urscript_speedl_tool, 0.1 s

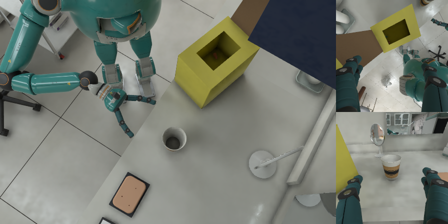R -52 1155 319, 82 21 -52, -53 -3 -85, 126, tips 0 -75 146, 12 74 147, -12 74 147. L 227 792 625, 0 100 0, -97 0 -22, 126, tips 0 75 145, 12 -74 147, -12 -74 147. Camera 1277, 4 96 28, 100 -4 0

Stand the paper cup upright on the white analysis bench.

speedl(in_tool([0.024, -0.001, -0.022, 0.00, 0.00, 0.00]), a=5) # right
rq_move(0) # right
set_thumb([0.000, 0.000, 0.000]) # right
set_index([0.000, 0.000, 0.000]) # right
set_middle([0.000, 0.000, 0.000]) # right
speedl(in_tool([0.000, 0.000, 0.000, 0.00, 0.00, 0.00]), a=5) # left
rq_move(0) # left
set_thumb([0.000, 0.000, 0.000]) # left
set_index([0.000, 0.000, 0.000]) # left
set_middle([0.000, 0.000, 0.000]) # left
